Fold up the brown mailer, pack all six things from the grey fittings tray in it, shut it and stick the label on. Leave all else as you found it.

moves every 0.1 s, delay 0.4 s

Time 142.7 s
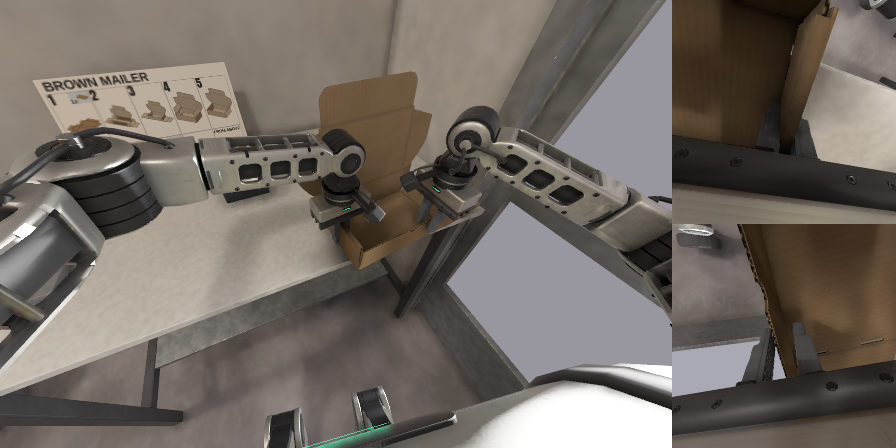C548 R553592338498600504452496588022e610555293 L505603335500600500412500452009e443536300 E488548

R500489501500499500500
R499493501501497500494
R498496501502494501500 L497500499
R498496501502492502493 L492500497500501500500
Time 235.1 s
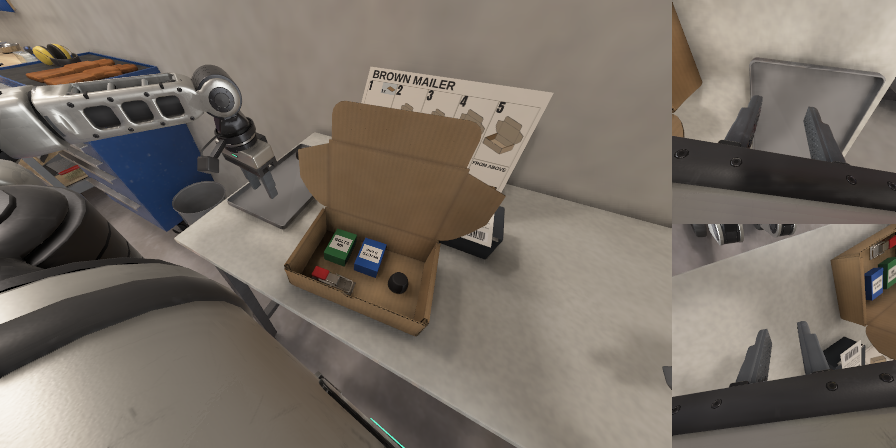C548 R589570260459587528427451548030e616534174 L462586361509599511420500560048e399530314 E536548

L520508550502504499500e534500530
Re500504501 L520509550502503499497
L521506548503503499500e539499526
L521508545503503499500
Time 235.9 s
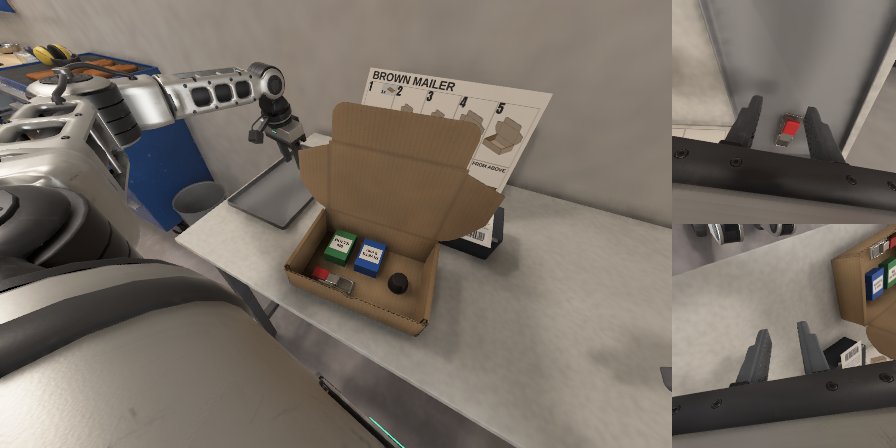C548 R589571260459587528427451548030e616534174 L476592400514598513428501569047e427532337 E536548

L510512515502501499500
L509514511502501499500
L506514507
L503513504
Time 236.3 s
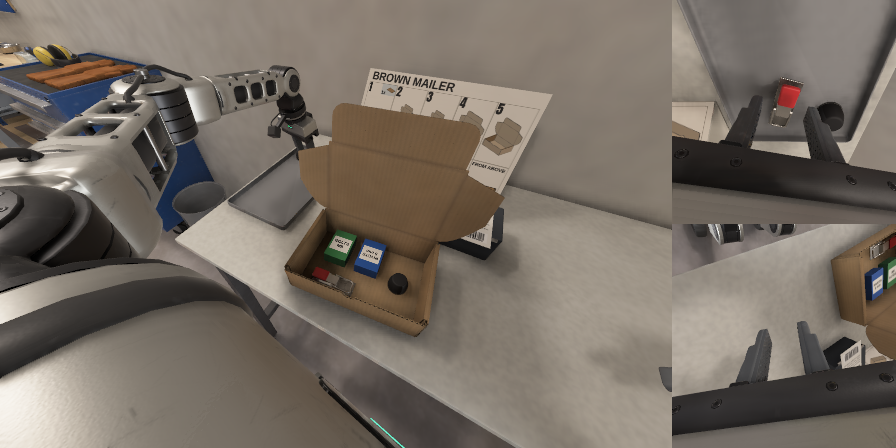C548 R589571260459587528427451548030e616534174 L483597413516598515430501572047e442535342 E536548

L501512503
L501511502
L500508501
L500506500
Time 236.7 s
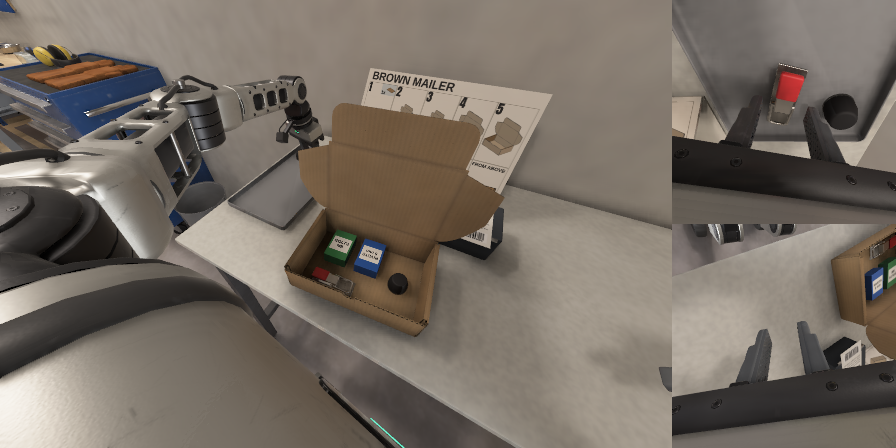C548 R589571260459587528427451548030e616534174 L486602417517597516431500573047e448539343 E536548

hold
hold
hold
L500500500500500500460
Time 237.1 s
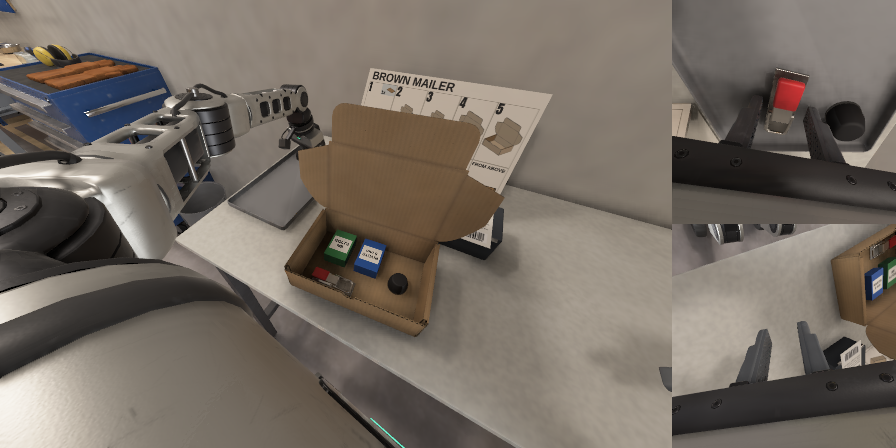C548 R589571260459587528427451548030e616534174 L486606418518597517431500573047e450541343 E536548

L500500500500500500460
L500500500500500500463
hold
hold
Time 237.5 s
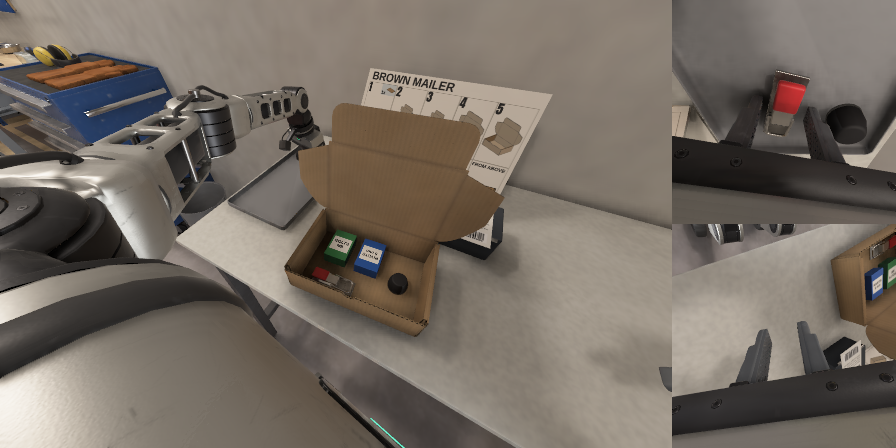C548 R589571260459587528427451548030e616534174 L486607418518597517431500573036e450541343 E536548

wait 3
L499494500
L498488499
L498482498500501500500
L498480496
L497481495500502500500
L496484492e484489498
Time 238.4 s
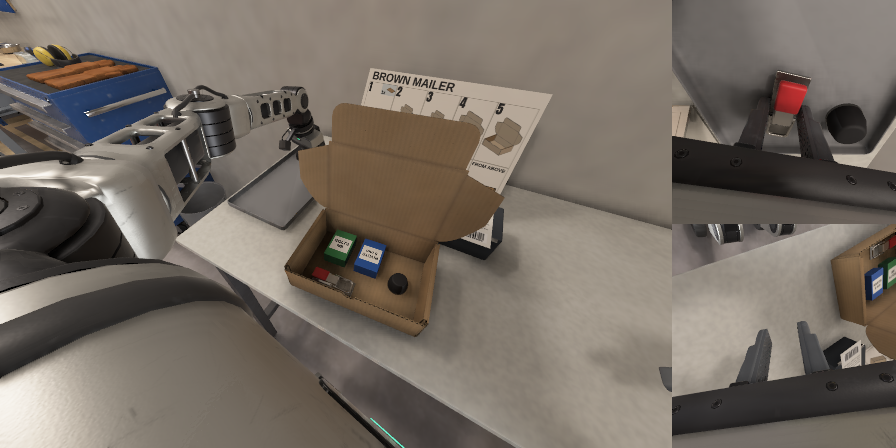C548 R589571260459587528427451548030e616534174 L486606418517597517431500573031e449540343 E536548

L493488485499503500500
L490489477499504500500
L486490468499505500500
L483490461499505501500
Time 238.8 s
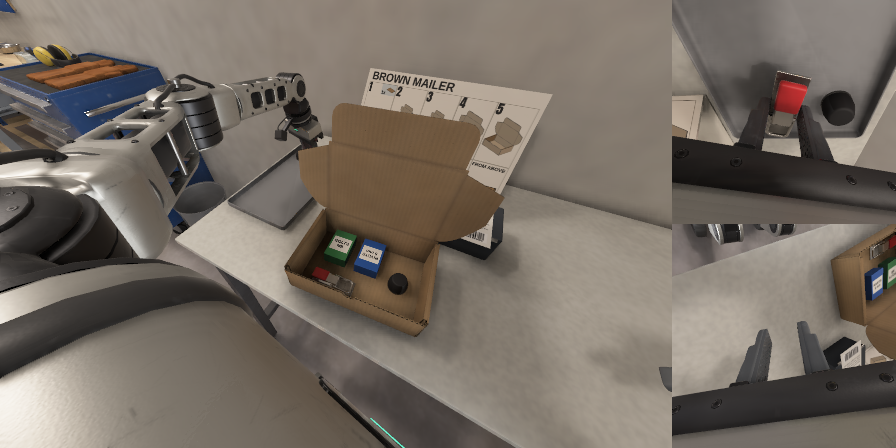C548 R589571260459587528427451548030e616534174 L485598416518597516433500574031e443536342 E536548

L481491455499506501500
L480491451498507501500
L479491449498508501500
L479492448498509502500
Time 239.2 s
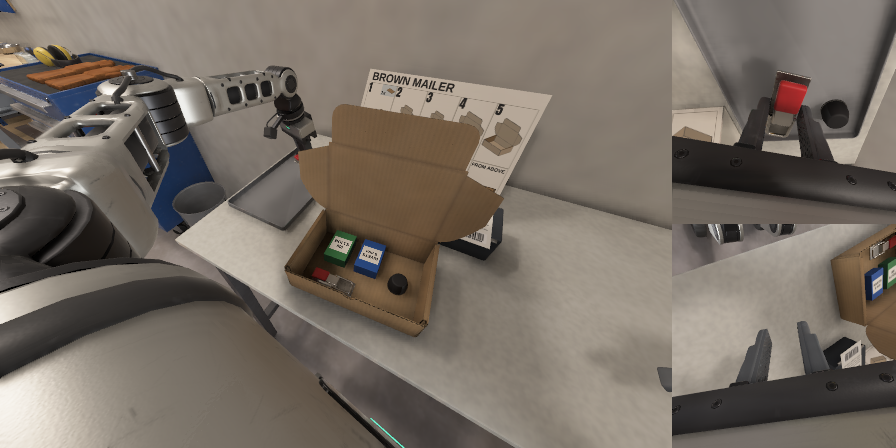C548 R589572260459587528427451548030e616534174 L480594405518597515437500578031e427533337 E536548

L480493449498509502500
L482493451498510502500
L485493454498510501500e475500471
L488494457499510501500
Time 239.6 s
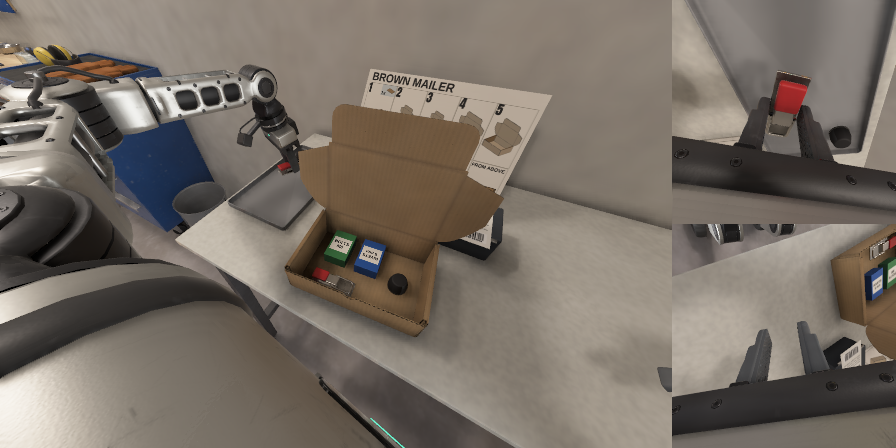C548 R589572260459587528427450548030e616534174 L471590385518598512446500584031e409531325 E536548

L493495463499510501500
L498494467499511501500
L505495468499512500500
Re499500500 L512495466499513500500e496503493
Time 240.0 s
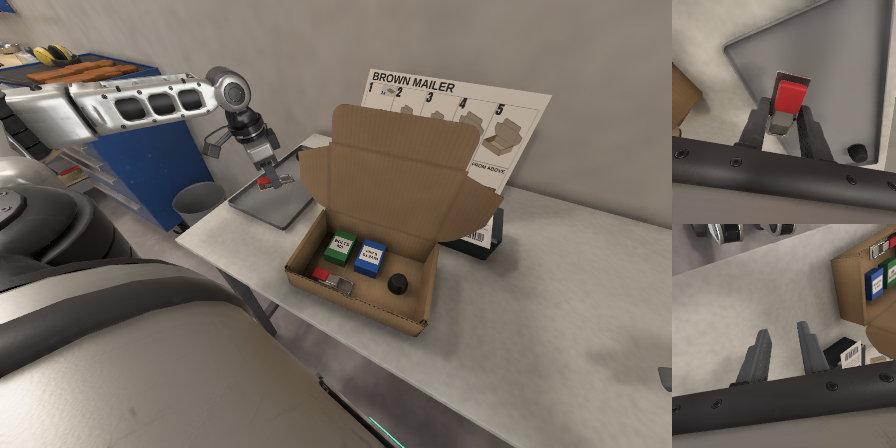C548 R589571260459587528427451548030e616534174 L464586364517598508458500591031e398529313 E536548

L520495464500515500500
L526495464500516500500
L530495464499515500500
L532495466499514500500
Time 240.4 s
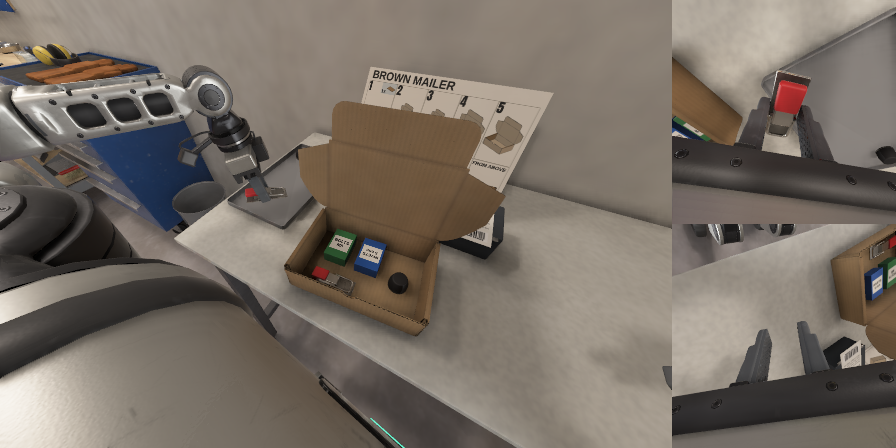C548 R589571260459587528427451548030e616534174 L464584350517598505474500596031e394529307 E536548

L532497470500513500500
L531499474500512499500
L532500477499511498500
L534501477499511498500e528499529
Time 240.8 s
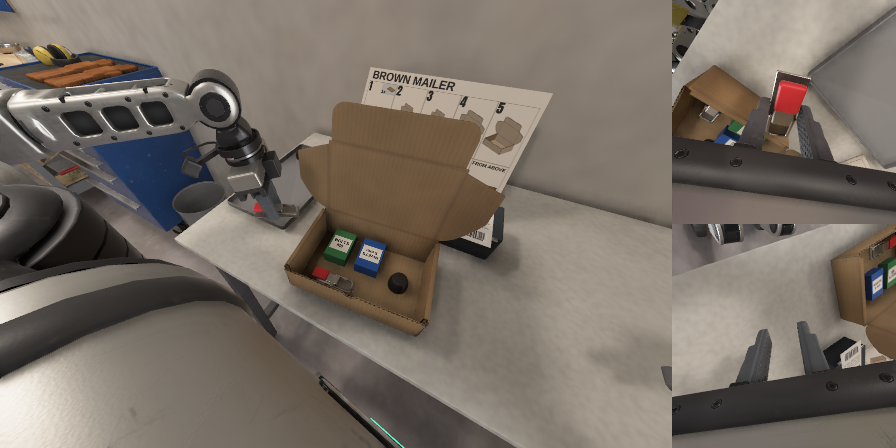C548 R589571260459587528427451548030e616534174 L475582334517599501496500600031e398529313 E536548

L536502477499511498500
Re501498500 L536502476499510498500e537498529
L536501476499509498500
L535499477500509497500
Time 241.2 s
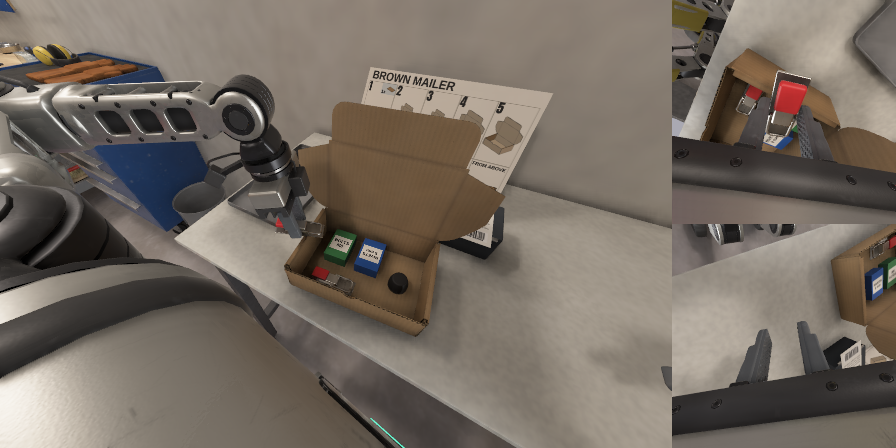C548 R589571260459587528427451548030e616534174 L489582323518598497513500599031e408530325 E536548

L533500479500508497500
L529502482499507498500
L524503484499506498500
L520505487500504498500
